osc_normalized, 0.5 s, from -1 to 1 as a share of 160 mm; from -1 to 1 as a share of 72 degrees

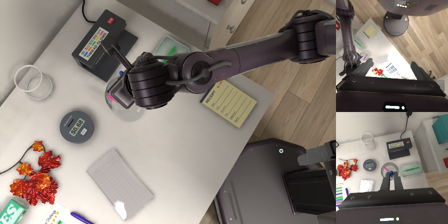R 500 -383 1065, 24 -43 -87, -81 -59 7, 11. L 302 -61 1414, 0 0 -100, 0 100 0, 110. Camera 459 -120 1774, -5 -23 -97, -98 21 0

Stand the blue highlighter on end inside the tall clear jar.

[0.072, -0.062, 0.042, 0.032, -0.030, -0.095, 1.00, -0.002, 0.001, 0.001, 0.000, 0.000, 0.000, -1.00]
